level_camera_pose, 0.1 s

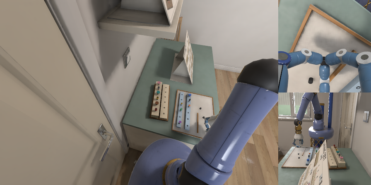R 442 743 259, 0 100 0, -96 0 28, 7, tips 0 -12 132, 9 5 132, -11 6 132. Base. Camera 782, 0 80 60, 100 0 0
R611686315500600500404500528007t500500500i500500500m500500500 B500500500

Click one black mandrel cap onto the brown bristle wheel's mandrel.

R608683316500600500404500528000t500503498i496497497m504497497
